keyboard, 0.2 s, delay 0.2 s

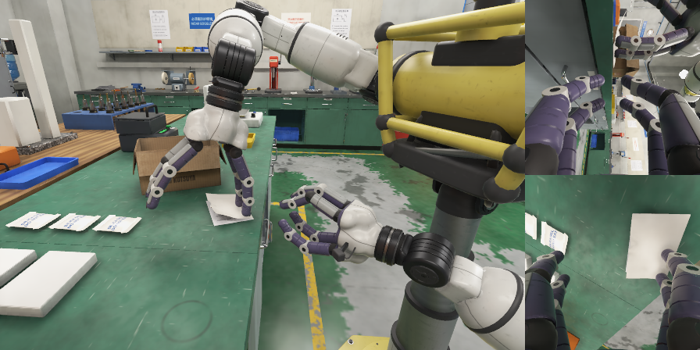R -153 316 631, -26 96 -11, 89 28 36, 202, tips 29 -117 235, 29 117 235, -29 116 234, -29 -116 235. L 86 375 684, -80 0 61, 0 -100 0, 33, tips 29 29 235, 29 -29 234, -29 -30 235, -29 30 235. Camera 376, 0 36 93, 100 -1 0

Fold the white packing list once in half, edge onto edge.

R> a3 r9 w9
